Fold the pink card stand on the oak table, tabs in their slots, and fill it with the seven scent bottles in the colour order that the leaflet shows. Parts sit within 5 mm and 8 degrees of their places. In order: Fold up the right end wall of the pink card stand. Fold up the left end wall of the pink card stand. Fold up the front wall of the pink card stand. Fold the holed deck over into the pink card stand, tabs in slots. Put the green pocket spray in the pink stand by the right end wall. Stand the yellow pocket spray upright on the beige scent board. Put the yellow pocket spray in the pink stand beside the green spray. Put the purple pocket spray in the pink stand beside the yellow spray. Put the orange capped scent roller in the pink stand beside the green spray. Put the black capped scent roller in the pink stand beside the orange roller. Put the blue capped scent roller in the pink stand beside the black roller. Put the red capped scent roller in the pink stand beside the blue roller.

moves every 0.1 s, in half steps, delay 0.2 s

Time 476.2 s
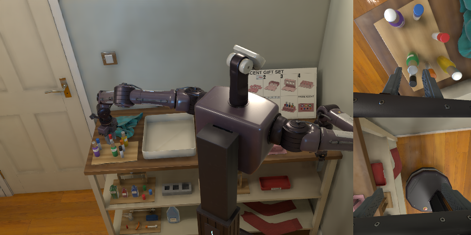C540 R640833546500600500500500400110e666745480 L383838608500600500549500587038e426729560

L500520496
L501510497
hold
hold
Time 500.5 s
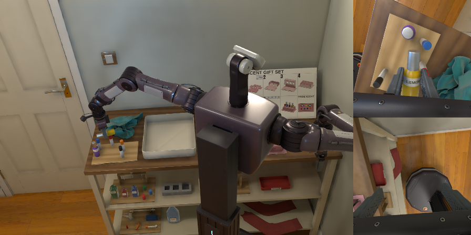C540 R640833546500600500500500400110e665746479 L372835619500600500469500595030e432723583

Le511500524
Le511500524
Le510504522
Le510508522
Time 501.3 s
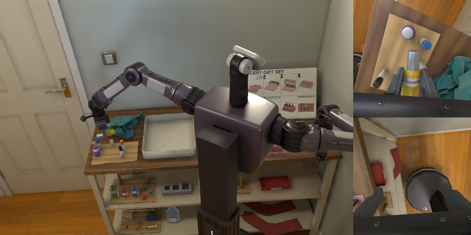C540 R640833546500600500500500400110e665746479 L372835619500600500469500595030e437722593

L493498481508516527500
L492498479508518529500
L492496477509518531500
R499498498 L491496480509518531500
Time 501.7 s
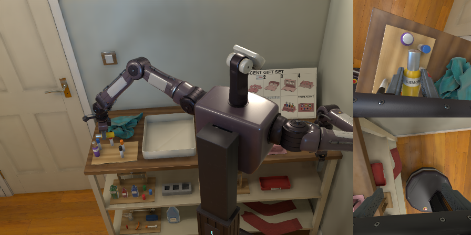C540 R640833546500600500500500400110e665746479 L371835616483598507480490598030e440717596

L491496480509518531500
L492496479510516533500
L494496479510516533500
L495496481509518531500
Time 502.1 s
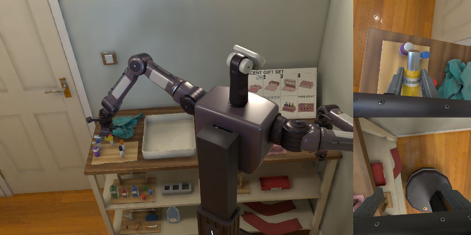C540 R640833546500600500500500400110e666746479 L369835612462591517497481598030e443713598

L493496481509518531500
L491494482510518533500
L493494481510518533500
L493496481509518531500
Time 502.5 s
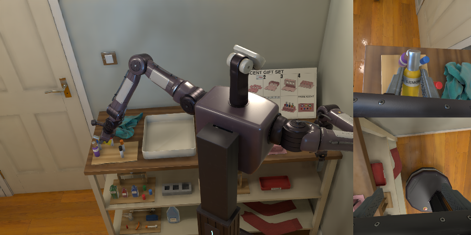C540 R640833546500600500500500400110e665746480 L367834608444578529516475596030e443713598

L494500485509518531500
L496502489510518533500
L497504492510518533500
L500506494509518531500
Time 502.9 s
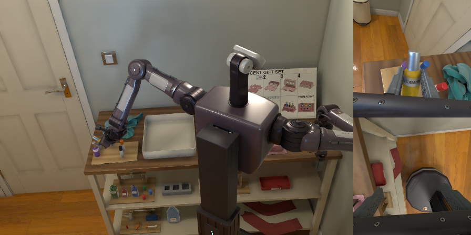C540 R640833546500600500500500400110e665746480 L366834605433560542535475590030e441721599

L500508494509518531500
L498508494510518533500
L499508496510518533500
L500508496509518531500
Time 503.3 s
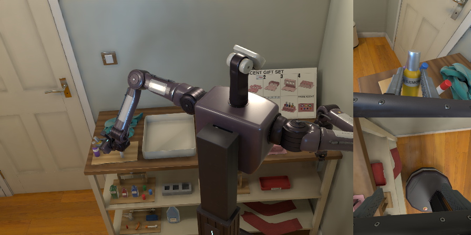C540 R640833546500600500500500400110e665746480 L366836604427540556552480583030e438734599

L502508495509518531500
L502506495510518533500
L502506493510518533500
L502518495510516526500
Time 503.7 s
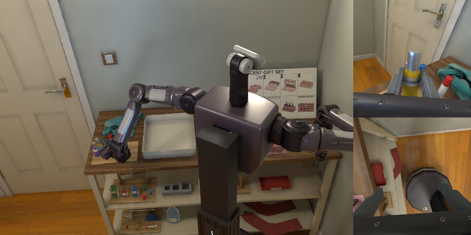C540 R640833546500600501500501400110e665746480 L366838604429519568567490574030e437752595

L503532497508514523500
L503538497506508515500
L503540497
L501526497
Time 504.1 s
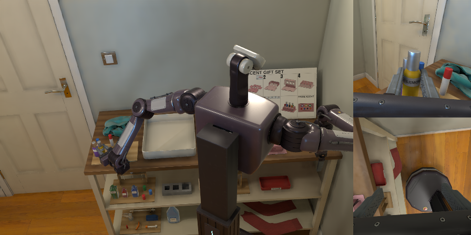C540 R640833546500600500500500400110e665746480 L366843604435501576576499565030e438769588

hold
L499500498
hold
hold
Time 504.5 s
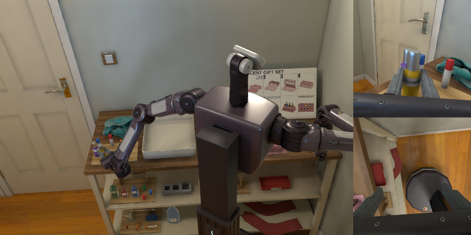C540 R640833546500600500500500400110e666746480 L366848604435500576576500565030e439774584

L501500497
L501502497
L501504497
L501504497
L501504497
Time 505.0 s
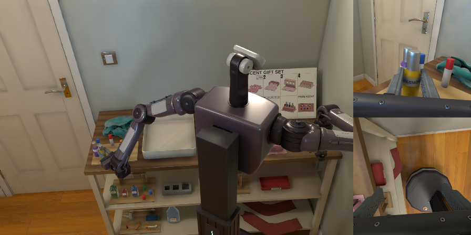C540 R640833546500600500500500400110e666746480 L366848604435500576576500565030e439774583

L499504496
L499504496
L501502497
L501502497
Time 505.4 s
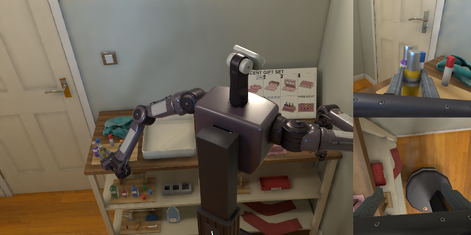C540 R640833546500600500500500400110e666746480 L366850603435500576576500565030e439775582

L501502497
L501498497
hold
hold
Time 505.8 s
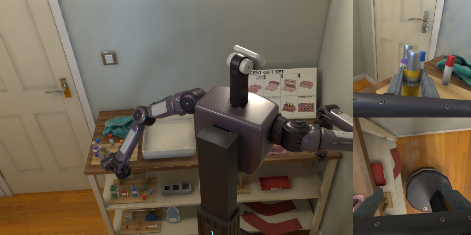C540 R640833546500600501500501400110e666746480 L366850603435500576576500565030e439775582

hold
hold
hold
L499498498500500500517
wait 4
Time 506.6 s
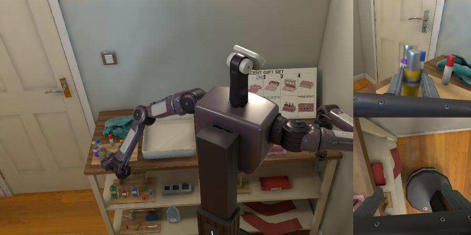C540 R640833546500600500500500400110e666746480 L366850603435500576576500565030e439775582

hold
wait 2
L515488482
L527476469499500498503
L527466469495498491500
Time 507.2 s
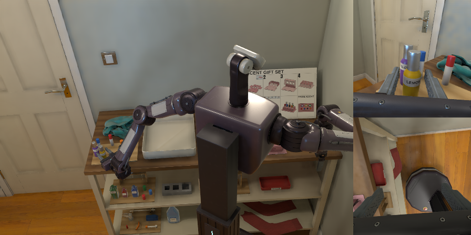C540 R640833546500600500500500400110e666746480 L366850603435500576576500565047e439775582

L520462473490494484497
L505462485484490478500
L494468496481488473492e483424530
L492468501481488471500e476406517
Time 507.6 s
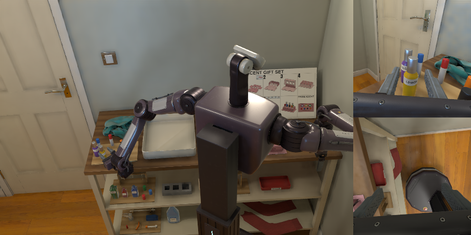C540 R640833546500600500500500400110e666746480 L371844597434508575575498567050e441771590

L494468502481490471500e483394519
L498470505480490469500
L498472505480490469496
L499478503480490469500
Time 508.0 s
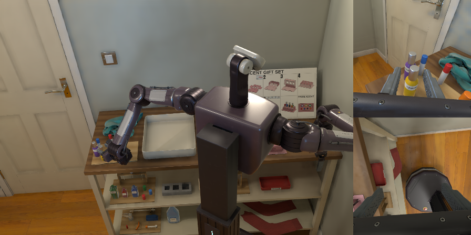C540 R640833546500600500500500400110e666746480 L370837597431532565567493574042e437751596

L497482499478488470500
L496488500478488470500
L494494500478488470500
L494498502478488470500
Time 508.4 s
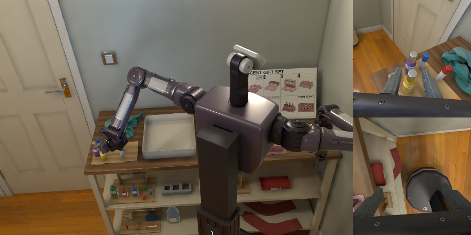C540 R640833546500600500500500400110e665746480 L370832599437557553559491580038e439729599

L494500502480488469500
L496502501480488469500
L494500502478488470500
L497500503479490472500
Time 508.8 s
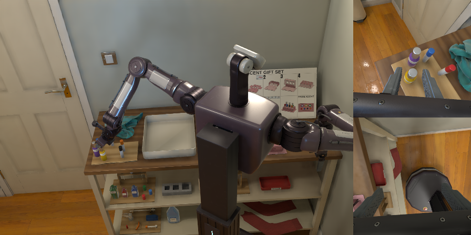C540 R640833546500600500500500400110e665746480 L369832599447575539550491586038e442718599

L497500503481490471500
L499500503480488469500
L499500503481488471500
L500506500486492480500
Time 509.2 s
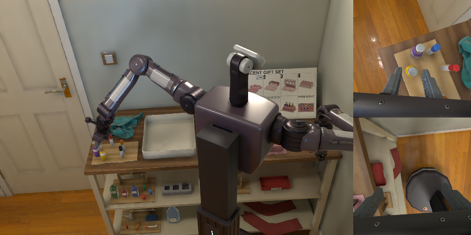C540 R640833546500600500500500400110e665745480 L368832601463590522541495591038e443715600

L501514497491496488500
L504510499
L502502499
L501498497500500500500
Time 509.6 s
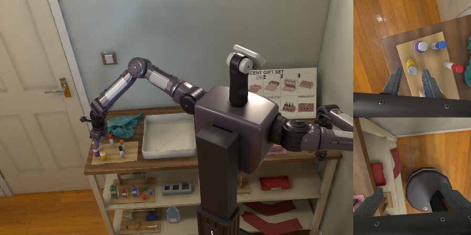C540 R640833546500600500500500400110e665745480 L367834601480598507533500594038e441719599

hold
hold
L502510499
L504524499500500500496
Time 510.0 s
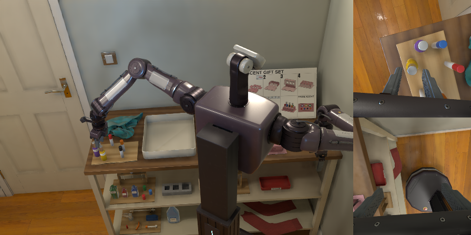C540 R640833546500600500500500400110e665745479 L367835601480598507533500594038e441720599

L502534499
L499536498500500500492
L500532496
L500522496
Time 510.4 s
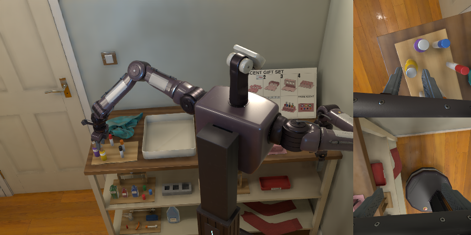C540 R640833546500600500500500400110e665745480 L368841602481598507533500594031e440723599

L499510498
hold
hold
L501498497500500500481
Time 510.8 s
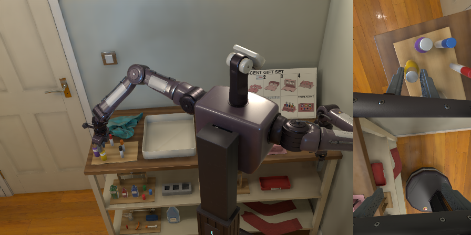C540 R640833546500600500500500400110e665745480 L368845602481598506533500594030e439727599

hold
hold
hold
hold
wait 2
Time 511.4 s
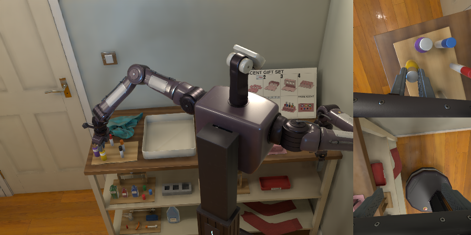C540 R640833546500600500500500400110e665745480 L368845602481598506533500594020e439727599

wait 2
Le495494491
Le492488484
Le491486480
Le491486480
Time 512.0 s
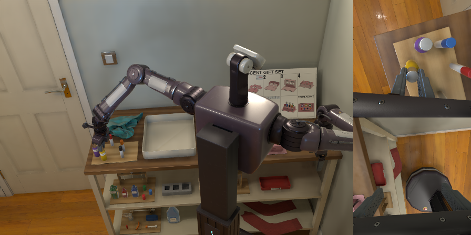C540 R640833546500600500500500400110e665745480 L368845602481598506533500594020e439727598

Le491488480
Le490488478
Le489488476
Le488490474
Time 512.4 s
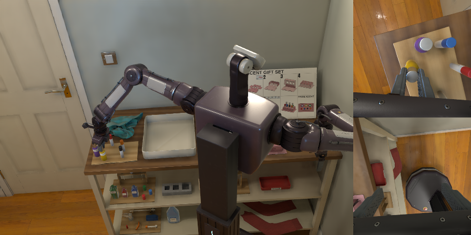C540 R640833546500600500500500400110e666746479 L368845602481598506533500594020e437724594

Le490490472
Le489492470
Le489494470
Le489494470
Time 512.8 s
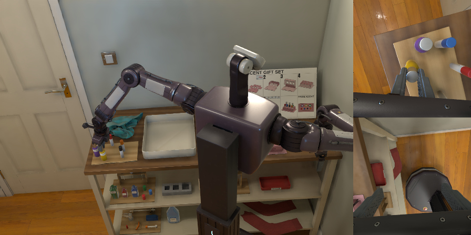C540 R640833546500600500500500400110e665746480 L368845602481598506533500594020e434721588

Le488496468
Le488498468
Le488502468
Le489504466
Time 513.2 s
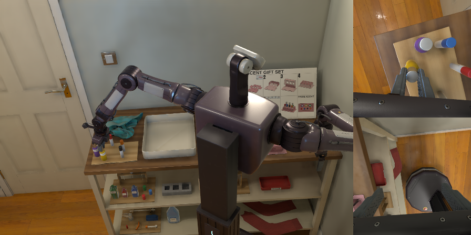C540 R640833546500600500500500400110e665746480 L368845602481598506533500594020e432720581

Le489506466
L499498498e490508467
Le490510467
Le492512467
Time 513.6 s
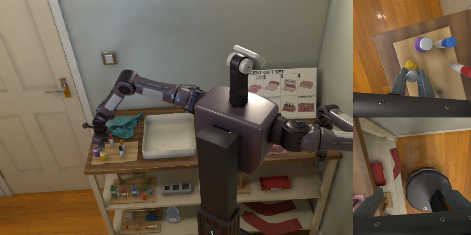C540 R640833546500600501500501400110e665746480 L368845602481598506533500594020e429721574

Le492514467
Le492518467
L500480496
L500452496503502501500
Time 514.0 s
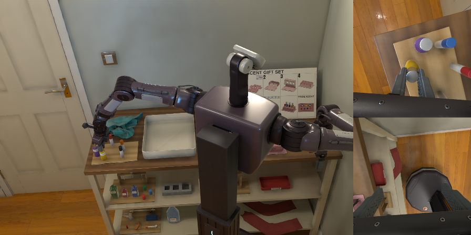C540 R640833546500600501500501400110e665746480 L368845602481598506533500594020e427723566

L501422497501504502500
L504402500500504500500
L524402508499506498500
L548416521499510498500
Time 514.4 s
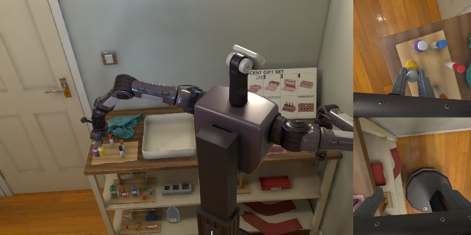C540 R640833546500600500500500400110e665746480 L368833602480598507535500594020e428717561

L573446531502514499500
L590478537502516499500
L597496539499516498500
L597500539499516498500
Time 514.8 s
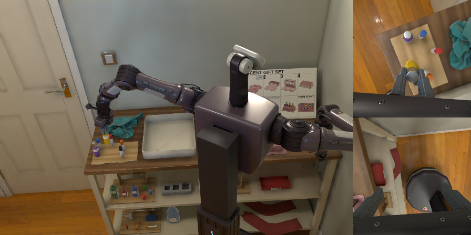C540 R640833546500600500500500400110e666746480 L380817607481598509543500590020e434703557

L598500541500516500500
L602502539500516500500
L602504539502514499500
L602506541501514497500
